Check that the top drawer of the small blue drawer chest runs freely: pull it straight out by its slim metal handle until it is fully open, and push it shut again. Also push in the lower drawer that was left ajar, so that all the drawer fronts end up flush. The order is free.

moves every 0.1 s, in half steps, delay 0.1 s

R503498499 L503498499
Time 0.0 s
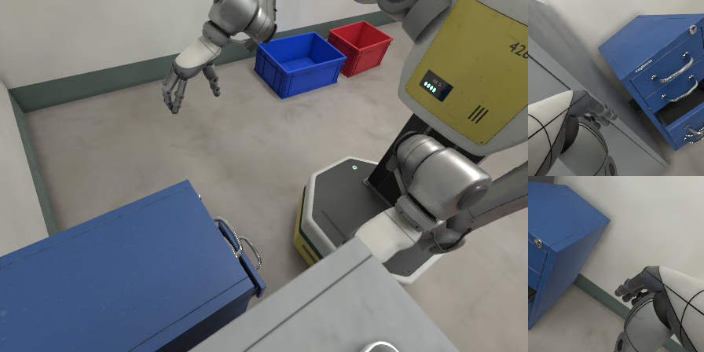C552 R473619399500600500417500444104t509490633i525612635m507613635r489613631e519559498 L558629304500600500583500556104t509510633i525388635m506387635r489387631e627647333

R507500490498500503500t501504501i500497501m500496500r500496500
R515506477494498508500t501507501i500493501m500493500r500493500
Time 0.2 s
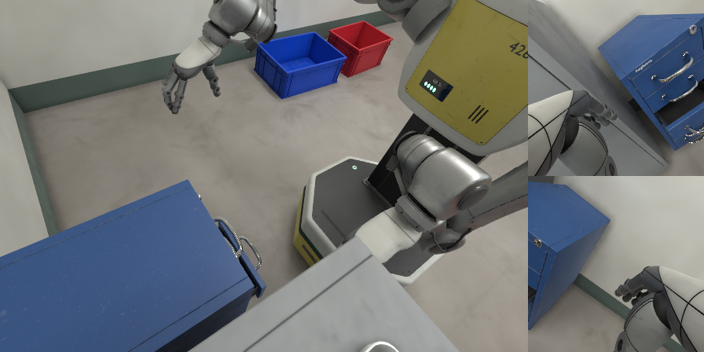C552 R473619398500600499417499444104t509491633i525612635m507612635r489612631e518560498 L558629304500600500583500556104t509510633i525388635m506387635r489387631e627646333

R526516457488496514500t501509500i500490500m500490500r500490500
R536524438485494519500t502510500i500490499m500490500r500490500
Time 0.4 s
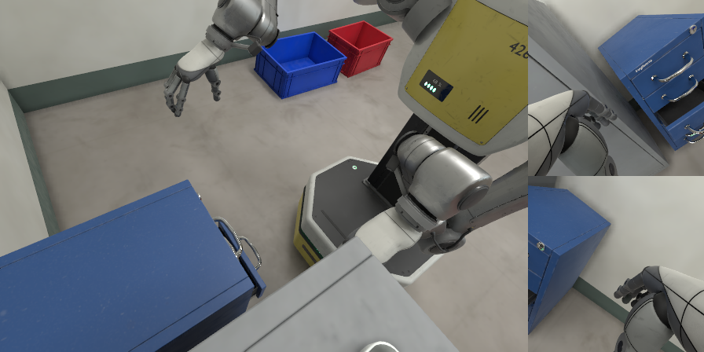C552 R475620394495600496418493443091t510498634i525604636m506605635r489606631e518565498 L558629304500600500583500556104t509510633i525388635m506387635r489387631e627646333

R545530424482494524500t502509500i500491499m500490500r500490500
R550534418480494527500t502510500i500491500m500490500r500490500
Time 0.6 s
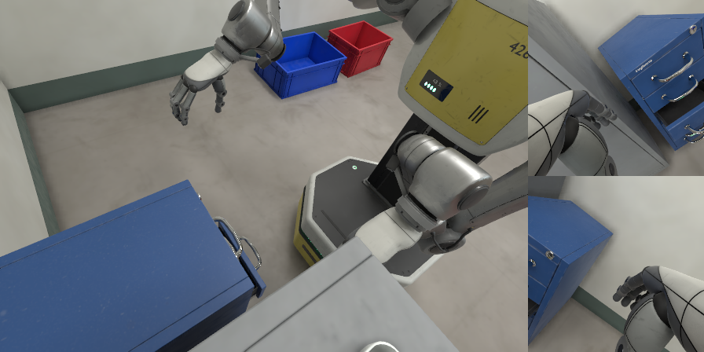C552 R479623386487599489421483442078t511504634i525598635m506599635r489599631e518576495 L558629304500600500583500556104t509510633i525388635m506387635r489387631e627646333

R550536413477494528500t502510500i500491500m500489500r500490500
R551538412477492528500t502510500i500490500m500489500r500489500e531638446
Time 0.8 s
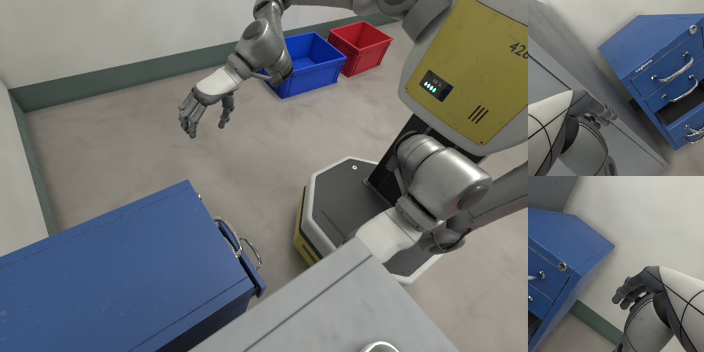C552 R484627377478596481424471442065t512510634i525592635m506592635r489592631e520591490 L558629304500600500583500556104t509510633i525388635m506387635r489387631e627646333

R551538412477492528500t502510500i500490500m500489500r500489500e540630443
R551538412477494528500t502510500i500489500m500489500r500489500e549624437
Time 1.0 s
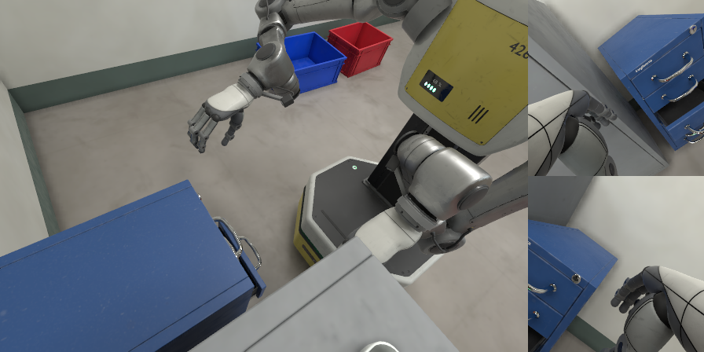C552 R488630368470591473429459443052t513516634i525585635m506584635r489585631e524604484 L558629304500600500583500556104t509510633i525388635m506387635r489387631e627646333

R550540411477494528500t501509500i500489500m500489500r500490500e559618436
R549540412477492528500t501508500i500495500m500495500r500495500e566606436
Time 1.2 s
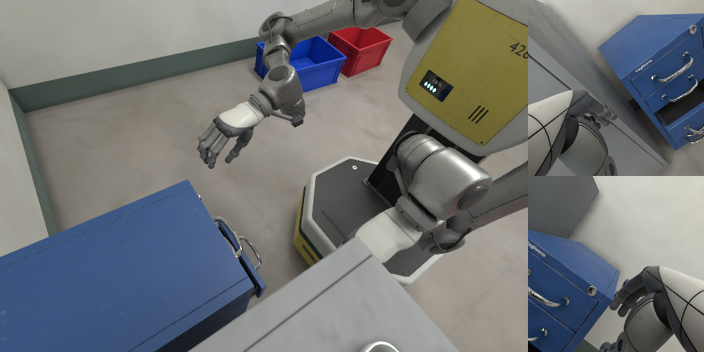C552 R493634358462585465434448445039t514523634i525578635m506577635r489578631e530617477 L558629304500600500583500556104t509510633i525388635m506387635r489387631e627646333

R550540413477492528500t500502500i500496500m500496500r500496500e569594436
R550540413478492529500t500503500i500497500e570584434
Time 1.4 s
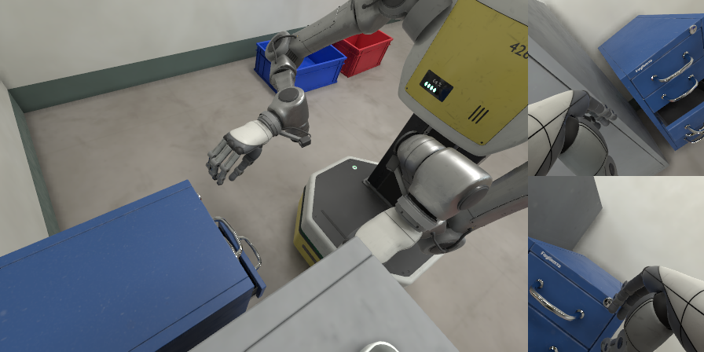C552 R499639347453576455443435449033t514526634i525575635m506574635r489575631e537627471 L558629304500600500583500556104t509510633i525388635m506387635r489387631e627646333

R548538417481492526500t500504499m500498499e565570435
R545536422483494522500t501516496i499491498m500495498e554554437
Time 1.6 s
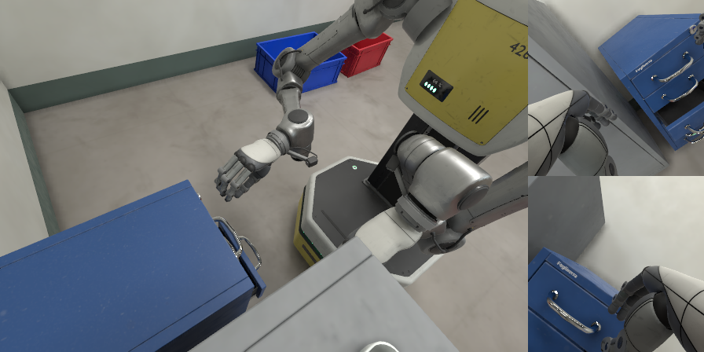C552 R503642340449570451449429452030t515528634i525573635m506573635r489574631e544634464 L558629304500600500583500556104t509510633i525388635m506387635r489387631e627647333

R535526437488496514500t500499500i500499500m500499500
R525518454494496506500t500505499i500496499m500498500
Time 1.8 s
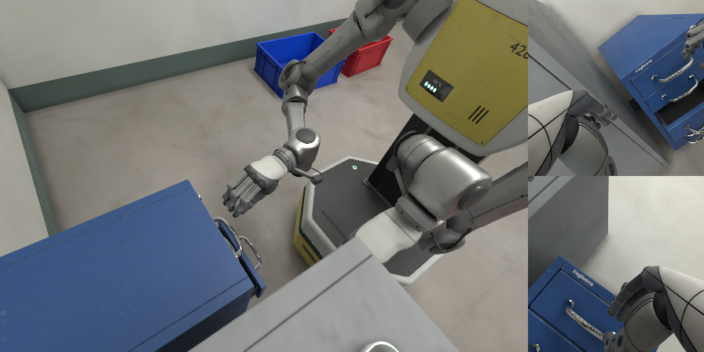C552 R506644333445565447454424455019t516535632i524569634m506571634r489574631e548638458 L558629304500600500583500556104t509510633i525388635m506387635r489387631e627646333

R512508474t499493502i501505501m500503501
hold
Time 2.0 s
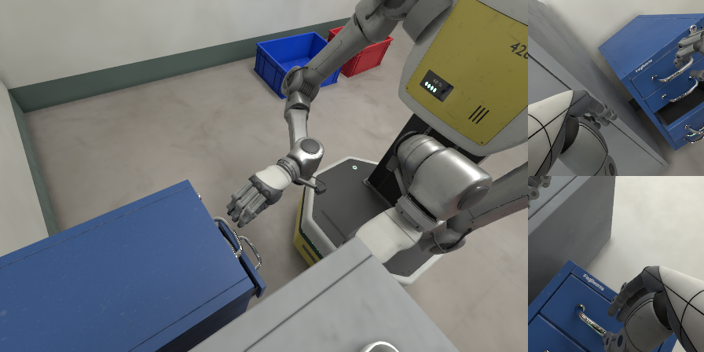C552 R508646330445564446455423455021t516533633i525569635m506571635r489574631e549639455 L558629304500600500583500556104t509510633i525388635m506387635r489387631e627646333

Ri500504501
hold
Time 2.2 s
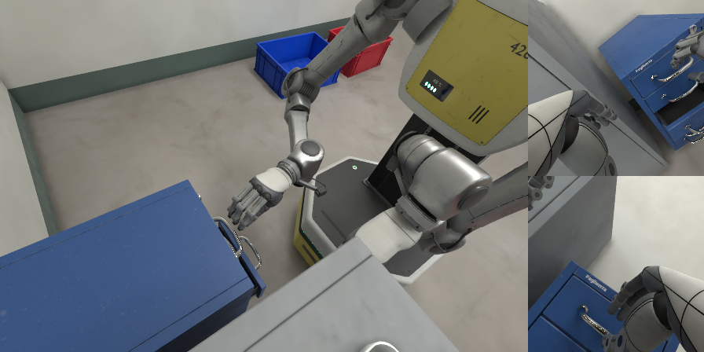C552 R508646330446564446455423455029t515528634i525573635m506573635r489574631e549639455 L558629304500600500583500556104t509510633i525388635m506387635r489387631e627646333

hold
hold
hold
R503498499
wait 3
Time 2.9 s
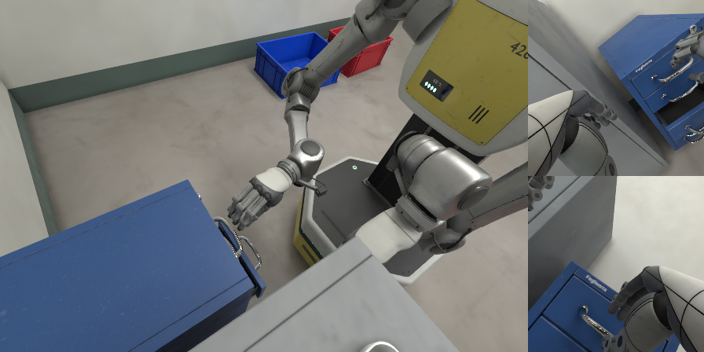C552 R508646330446564446455423455029t515528634i525574636m506573635r489574631e549639455 L558629304500600500583500556104t509510633i525388635m506387635r489387631e627646333

R493506493
R484516485
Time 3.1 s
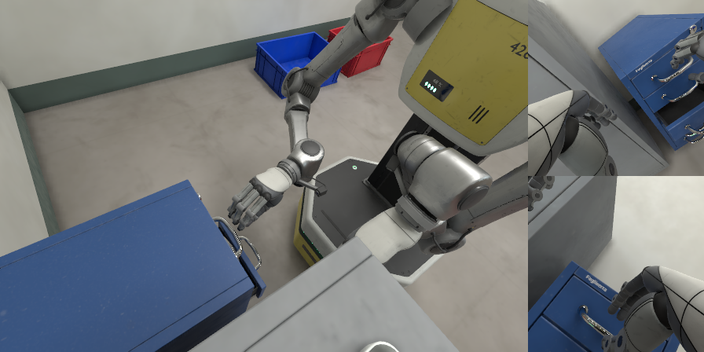C552 R507646329446564446455423455029t515528634i525574636m506573635r489574631e549640455 L558629304500600500583500556104t509510633i525388635m506387635r489387631e627646333

R479522481
R479522481t500502500i500498500m500499500r500498500
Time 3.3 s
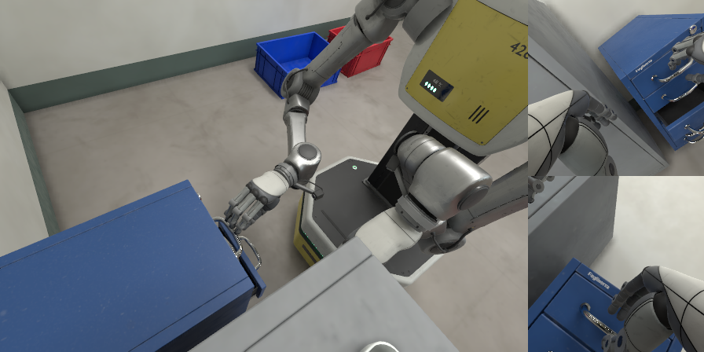C552 R505649327446564446455423455029t515528634i525574636m506573635r489574631e548640453 L558629304500600500583500556104t509510633i525388635m506387635r489387631e627646333

R484518485t501505500i500495500m500495500r500495500
R489514488t501505500i500494500r500495500
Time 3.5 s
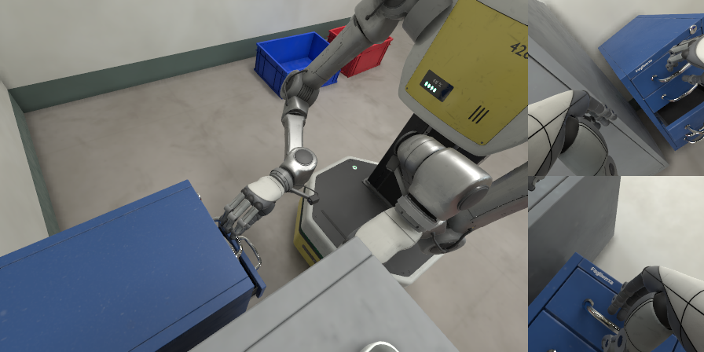C552 R503651325446564446455423455025t515530634i525571636m506572635r489572631e548640451 L558629304500600500583500556104t509510633i525388635m506387635r489387631e627646333

R494508491t501504500i500494500m500495500r500495500
Rt501504500i500494500m500495500r500495500
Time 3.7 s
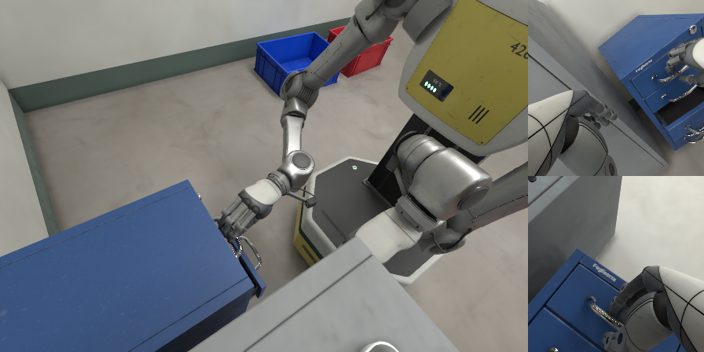C552 R502652324445564446455423455018t516533634i525567636m506568635r489568631e548640450 L558629304500600500583500556104t509510633i525388635m506387635r489387631e627646333

R501500498i500494500m500495500r500495500
Rt501504500i500494500m500495500r500495500
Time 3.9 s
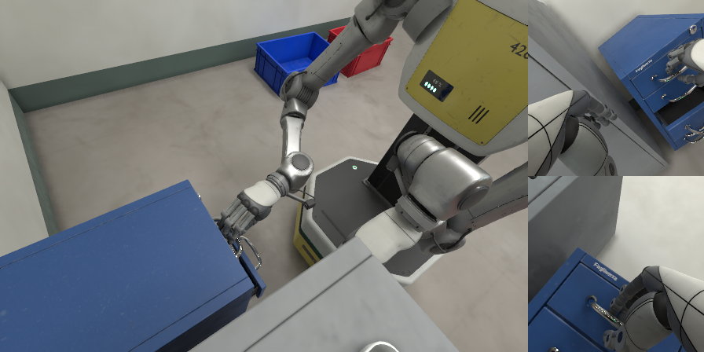C552 R502652324446564446455423455012t516536634i525563636m506565635r489565631e548640450 L558629304500600500583500556104t509510633i525388635m506387635r489387631e627646333

R500498500t501504500i500494500m500495500r500495500
Rt501504500i500499499m500495500r500495500
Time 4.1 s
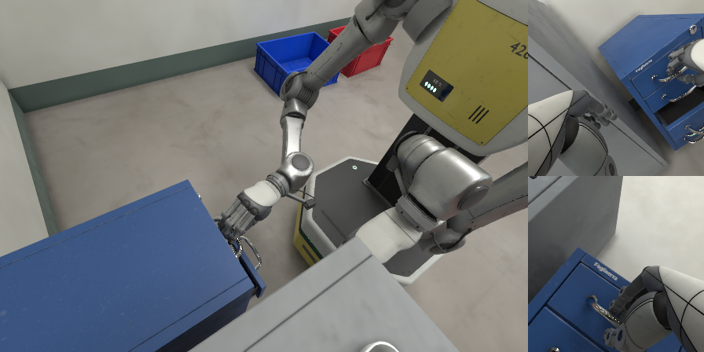C552 R502652324446564446455423455006t517539634i525561636m506561635r489561632e548640450 L558629304500600500583500556104t509510633i525388635m506387635r489387631e627646333

Rt501504500m500495500r500495500
R509500504t501504500i500500499m500495500r500495500e498500503
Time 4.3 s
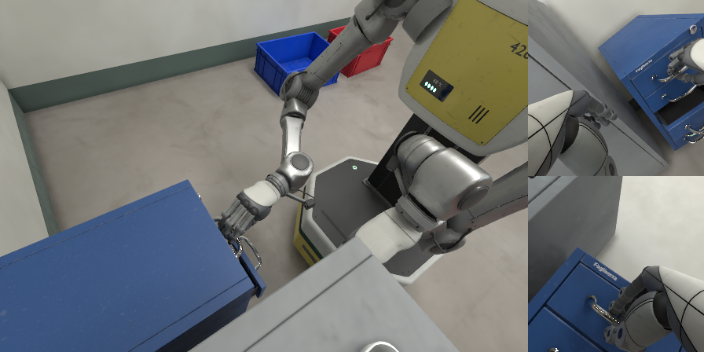C552 R502652324446564446454423455003t517541634i525561635m506558635r489558632e547640450 L558629304500600500583500556104t509510633i525388635m506387635r489387631e627646333

R523498513t501504500e506500513
R540498527t501504500i500499500r500499499e519504525
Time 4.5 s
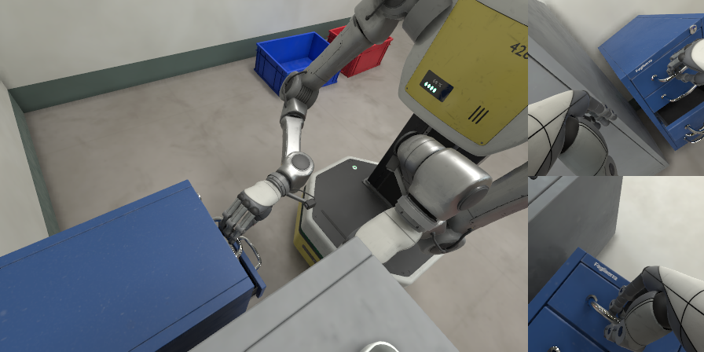C552 R503653325446564446454423455002t517543634i525564636m506557636r489559633e548640451 L558629304500600500583500556104t509510633i525388635m506387635r489387631e627647333

R564496540t500503499i499495499m500498499r500495498e537506542 L502498501
R586496555t502519492i497484495m499492496r500492497e551508553
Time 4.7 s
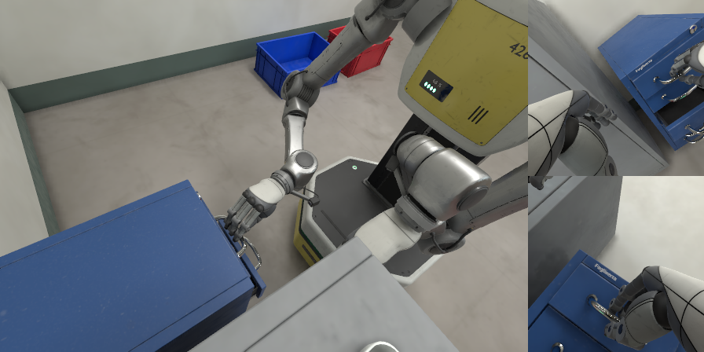C552 R508653329446564446454424455001t517544634i526565637m507557636r489560633e551641455 L558629304500600500583500556104t509510633i525388635m506387635r489387631e627646333

R596496561t504533482i496477490m499488493r500491496e558506560
R597498564t505540476i496475488m499488493r500492496e560502561
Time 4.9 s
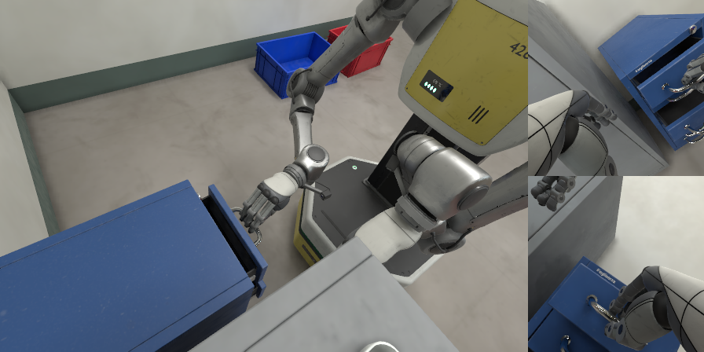C552 R518653335446564446454423455000t518545634i524562636m506554635r488557632e557641461 L558629304500600500583500556104t509510633i525388635m506387635r489387631e627647333

R597496564t505539476m500490494e560498561
R597494564t505538477m500491495e560494561
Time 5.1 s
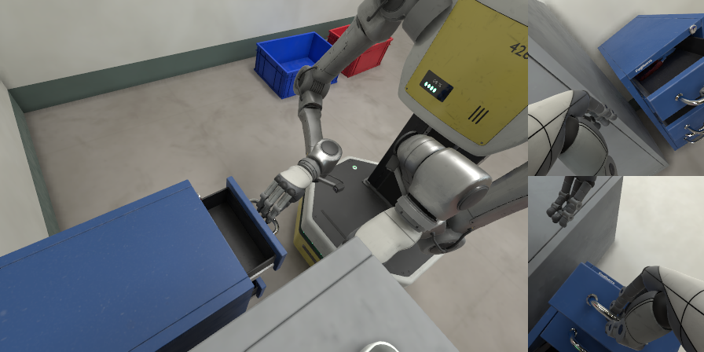C552 R528653342446564446454423454000t518547633i524561635m506553634r488557632e563641468 L558629304500600500583500556104t509510633i525388635m506387635r489387631e627646333

R598494565t505538478e561490560
R598494565t504538478e561484560
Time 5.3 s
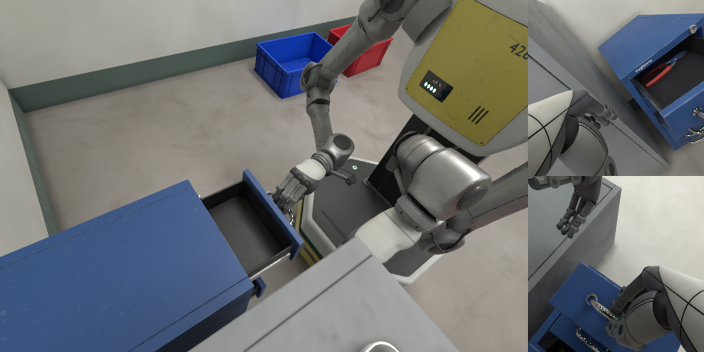C552 R540653350446564446454423455000t518546633i524561635m505553634r488557632e569640474 L558629304500600500583500556104t509510633i525388635m506387635r489387631e627647333

R598494565t504538477m500492496e559480559
R597494564t504538477e556476556
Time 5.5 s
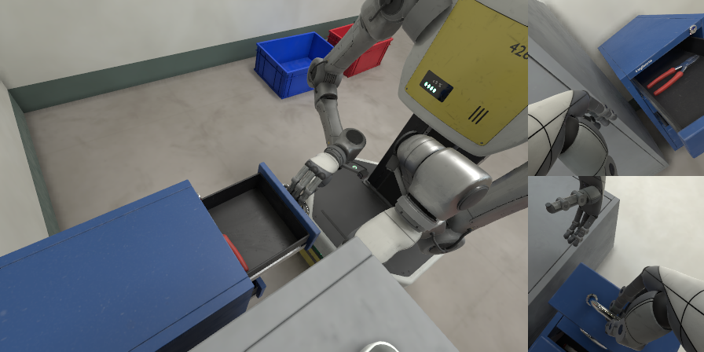C552 R548653356446564446454423455000t518546633i524561635m506553634r488557632e575638481 L558629304500600500583500556104t509510633i525388635m506387635r489387631e627646333

R590494560t504538477e549476552
R578494552t504538477e542476545
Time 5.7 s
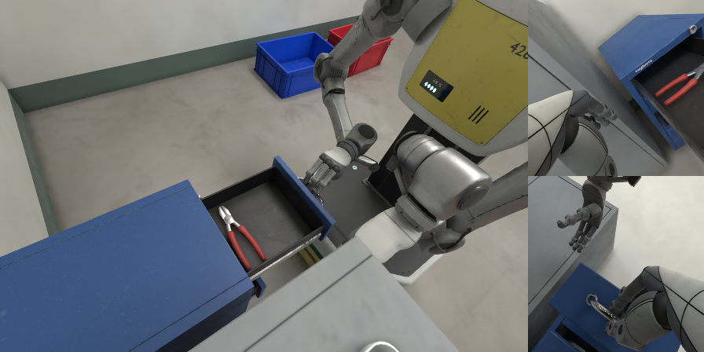C552 R557653362446564446455423455000t518546633i524561635m506553634r488557632e581636486 L558629304500600500583500556104t509510633i525388635m506387635r489387631e627646333

R560494540t504538478e531480533
R545494530t504538478e522484524
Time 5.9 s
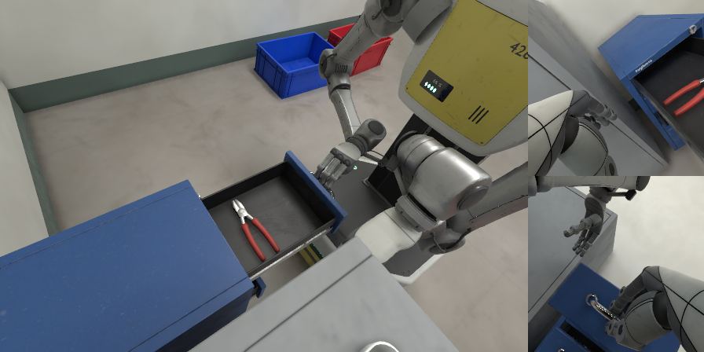C552 R564653366446564446455423455000t518546633i524561635m506553634r488557632e584633490 L558629304500600500583500556104t509510633i525388635m506387635r489387631e627646333

R533494522t504538477
R524494518t504538477
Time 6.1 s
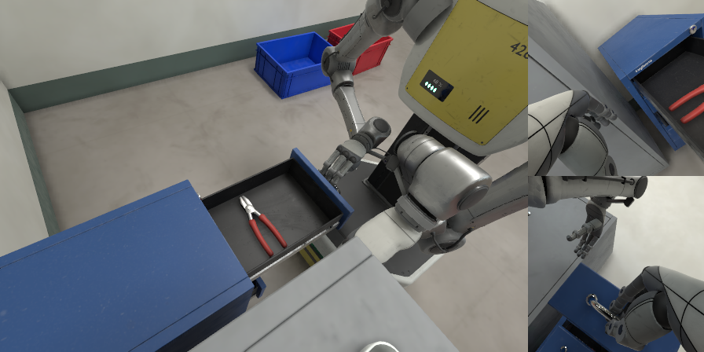C552 R567653369446564446455423455000t518546633i524561635m506553634r488557632e586632492 L558629304500600500583500556104t509510633i525388635m506387635r489387631e627646333

Rt504538477
Rt505537478i496475488m499489494
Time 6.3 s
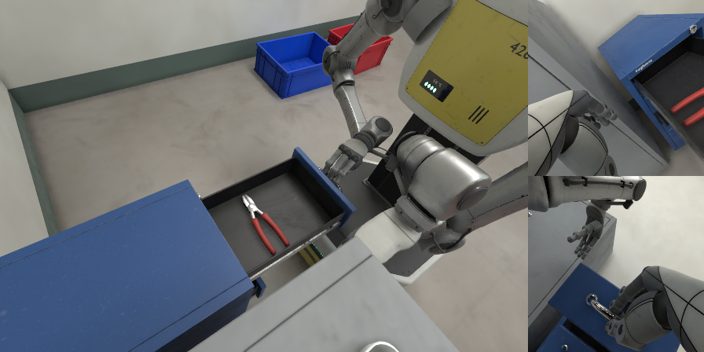C552 R567653369446564446454423455000t518547633i525562636m506553635r488558632e586632492 L557629304500600500583500556104t509510633i525388635m506387635r489387631e627646333

Rt505537478
Rt505537478
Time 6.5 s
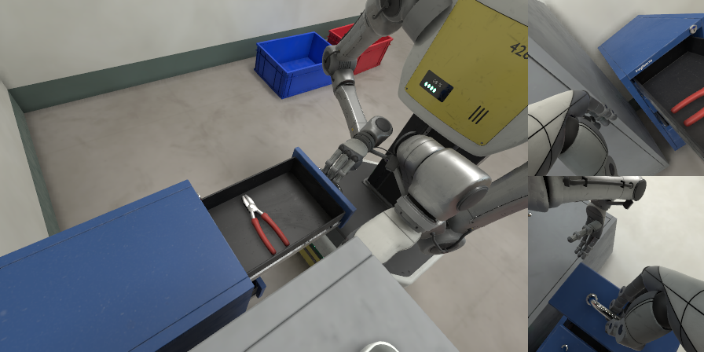C552 R567653369446564446454423455000t518547633i525562636m505553635r488558632e586632492 L557629304500600500583500556104t509510633i525388635m506387635r489387631e627646333

R505494503t505537478
R492494494t505537478
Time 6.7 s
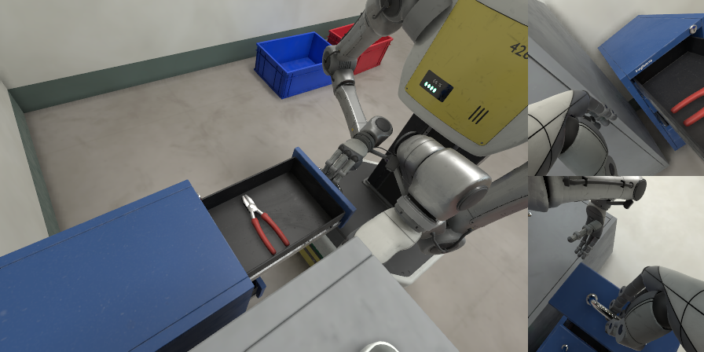C552 R567653369446564446454423455000t518547633i525561635m505553634r488557632e586632492 L558629304500600500583500556104t509510633i525388635m506387635r489387631e627646333

R470494480t505537478
R441494463t505538477i496478489m501492495r501495498
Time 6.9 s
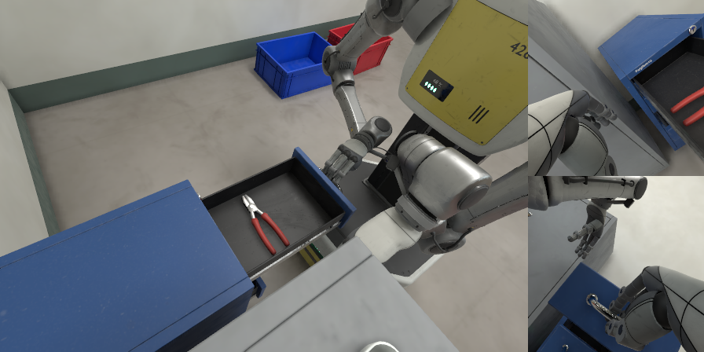C552 R565653367446564446455423455000t518547633i524558634m505549633r488553630e585633491 L558629304500600500583500556104t509510633i525388635m506387635r489387631e627646333

R420492447t505537478i496480490r501497499
R408492439t505537478e451526448
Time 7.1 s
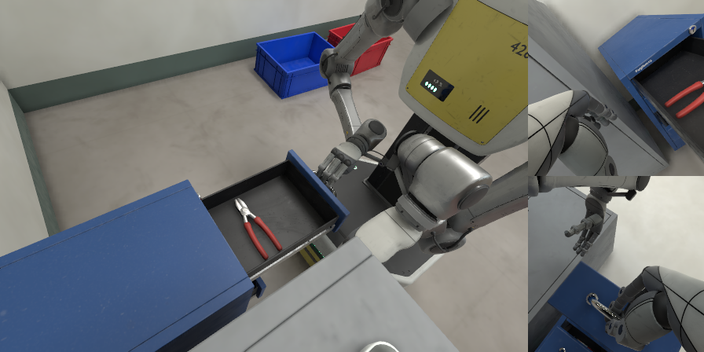C552 R557653362446564446454423455000t518547633i526557634m508549632r489553630e581636486 L558629304500600500583500556104t509510633i525388635m506387635r489387631e627646333

R405490437t505537478e444526444
R403490436t505537478r500497499e442522440
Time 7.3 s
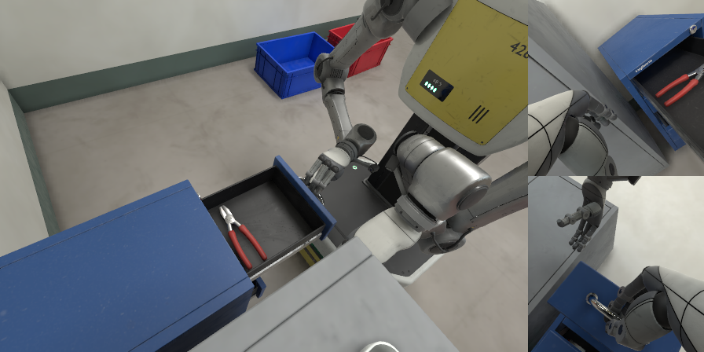C552 R547653355446564446454423455000t518547633i526557634m507548632r489553630e575638480 L557629304500600500583500556104t509510633i525388635m506387635r489387631e627646333

R405490437t505537478e440518439
R408490436t505537478e438512437
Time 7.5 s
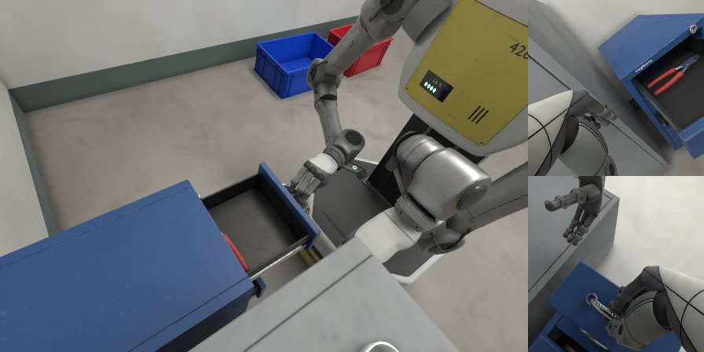C552 R537653348446564446454423455000t518547633i526557634m507548632r489552630e569640474 L557629304500600500583500556104t509510633i525388635m506387635r489387631e627647333

R407490438t505537478r500497498e438508437
R407490438t505537478e437504436
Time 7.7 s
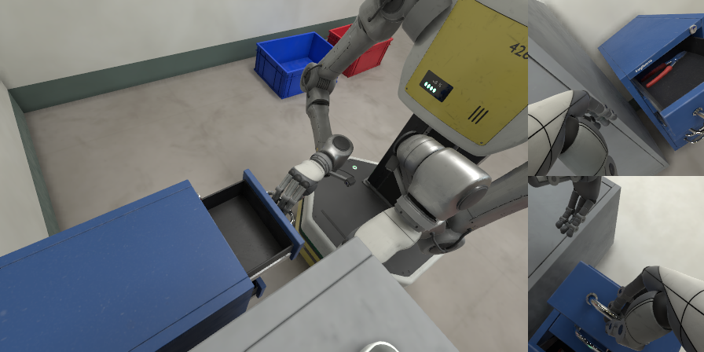C552 R527653341446564446454423455000t518547633i526557634m507548632r489552630e563641467 L557629304500600500583500556104t509510633i525388635m506387635r489387631e627646333

R409490438t505537478e439500436
R413490440t505537478e441496437
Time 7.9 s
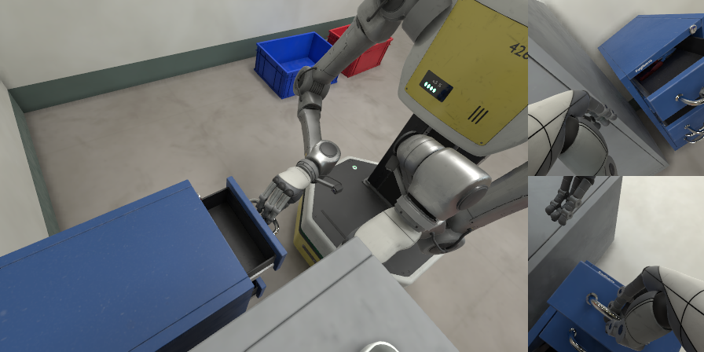C552 R517653335445564446454423455000t518547633i526557634m507548632r489552630e557642460 L557629304500600500583500556104t509510633i525388635m506387635r489387631e627647333

R423490446t505537477e448492444
R439490457t505537477e458492455
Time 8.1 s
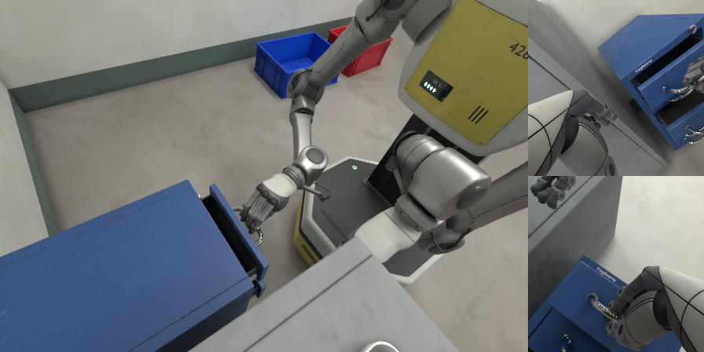C552 R508653329446564446454423455000t518547633i526557634m507548632r489552630e551641454 L557629304500600500583500556104t509510633i525388635m506387635r489387631e627647333

R458490470t503524489i496488495m499497498r500499499e469492467
R472490481t500504499i499498500m500499500r500499500e479496477
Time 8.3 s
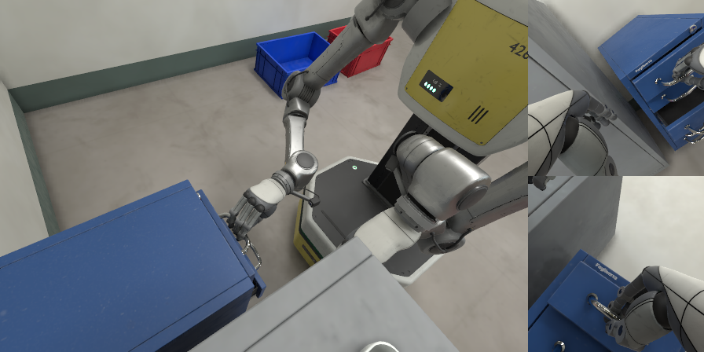C552 R503653325446564446454423455000t518546633i526557634m507548632r489552630e548640451 L557629304500600500583500556104t509510633i525388635m506387635r489387631e627646333

R484490487t500499500i501500500m500501500r500501500e486496486
R496492495i501500500
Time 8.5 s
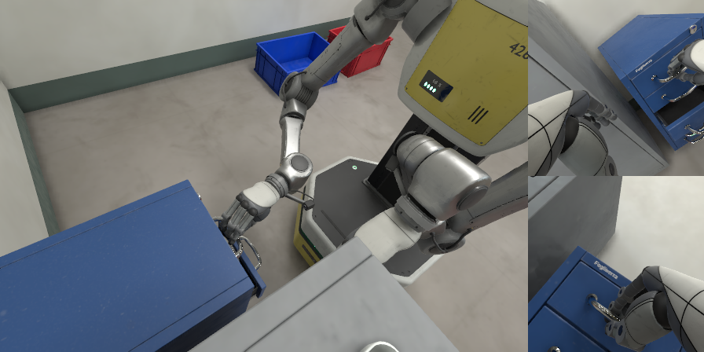C552 R501652323446564446455423455000t517541634i526557634m507547632r489553630e547640449 L558629304500600500583500556104t509510633i525388635m506387635r489387631e627647333

Rt500502499i501502500m501503500r500502500
Rt501503499r500502500
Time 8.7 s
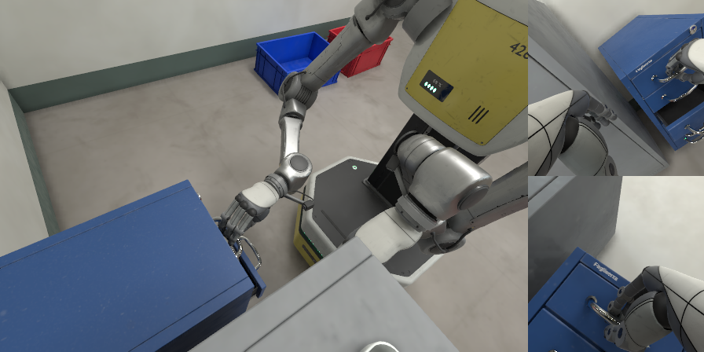C552 R501652323446564446455423455000t517540634i526558634m507548631r489553630e546640449 L558629304500600500583500556104t509510633i525388635m506387635r489387631e627646333

Rt500502499i500504500m501506501r500504500
Rt500497499i500509500m502511502r500510501
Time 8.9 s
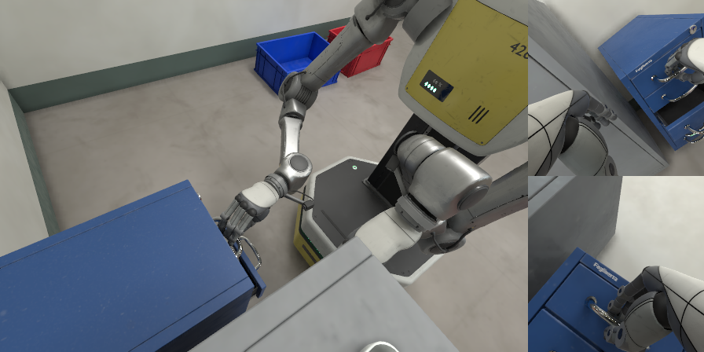C552 R501652323445564446455423455000t517539634i527560634m508551632r489555630e546640449 L558629304500600500583500556104t509510633i525388635m506387635r489387631e627646333

R501502503t499492499i499512500m501515502r500511501
Rt498487499i499513501m499516502r500511501
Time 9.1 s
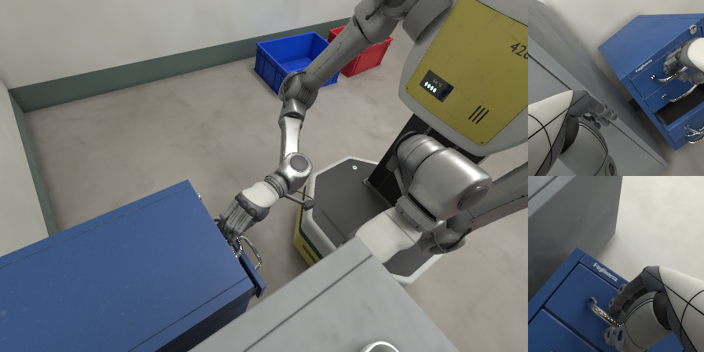C552 R501652323445564446455423455016t516534633i526569634m509563634r489565630e546640449 L558629304500600500583500556104t509510633i525388635m506387635r489387631e627646333

R510498507t499496501i499502501m499506502r500504501
R523490515t500498501i499502501m498505501r500505501
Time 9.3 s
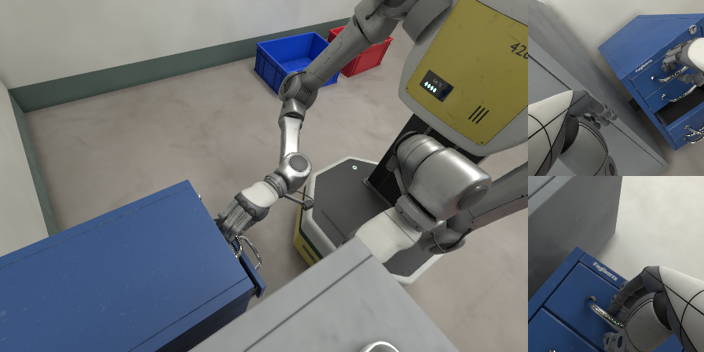C552 R501652323446564446455423455026t515528633i525573635m508568635r489568631e547640449 L558629304500600500583500556104t509510633i525388635m506387635r489387631e627646333

R542484528t500498501i499504500m499506501r499507500
R560480540t499493500i500509500m499510500r499510500e529506539
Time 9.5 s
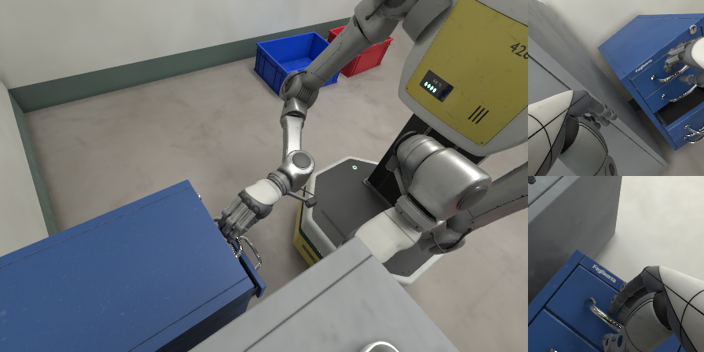C552 R505650326446564446454423455027t515529634i525574636m507571635r489571631e549640452 L558629304500600500583500556104t509510633i525388635m506387635r489387631e627646333

R572494548t498490500i500511500m499511500r500511500e539506545
R577520551t498489500i500511500m500511500r500511500e549506549
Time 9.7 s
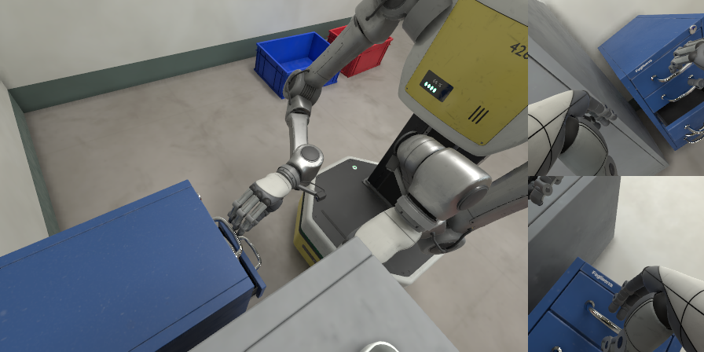C552 R512649331446564446454423455040t514523634i525581636m507578635r488578631e553641457 L558629304500600500583500556104t509510633i525388635m506387635r489387631e627647333

R576546548t498489500i500511500m500511500r500510500e553506547
R569562544t498489500i500511500m500510500r500510500e549504542
